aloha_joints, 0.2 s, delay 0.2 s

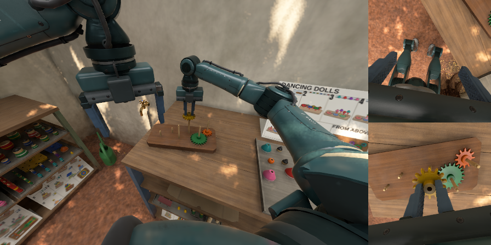R joints 85 38 -72 77 83 -103 64, 548 -243 161, 0 0 -100, -44 -90 0, 21. L joints 110 12 -75 97 -68 106 -89, 352 -14 311, 0 0 -100, 0 -100 0, 110. Torso joints 406. Base. Camera 109 -33 486, 72 -30 -62, -39 -92 0
[1.917, 0.203, -1.306, 1.687, -1.181, 1.846, -1.557, 1.00, 1.476, 0.669, -1.257, 1.353, 1.441, -1.801, 1.115, 0.19, 0.406, 0.000, 0.000, 0.000]

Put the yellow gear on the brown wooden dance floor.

[1.917, 0.203, -1.305, 1.687, -1.180, 1.846, -1.557, 1.00, 1.452, 0.680, -1.261, 1.366, 1.431, -1.780, 1.115, 0.14, 0.406, 0.000, 0.000, 0.000]
